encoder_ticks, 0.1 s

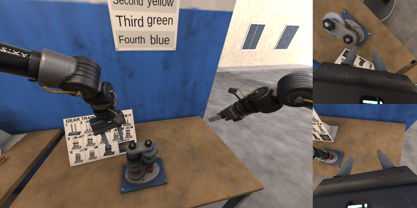R joints 139 76 -122 123 -61 2 -65, 511 -412 1115, 59 26 -76, 40 -92 0, 70. L joints 138 9 -129 108 -43 41 -146, 463 92 1105, -9 -5 -99, -43 90 -1, 46. Torso joints 729. Base. Head -11 30. Camera 139 -17 1450, 85 -17 -50, -20 -98 0
3632,2918,665,3443,1354,2074,1309,70,3614,2155,582,3275,1554,2519,391,46,729,0,0,2048,1918,2389

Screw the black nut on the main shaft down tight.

3632,2917,665,3444,1354,2074,1311,70,3618,2231,584,3305,1533,2533,455,70,729,0,0,2048,1918,2389
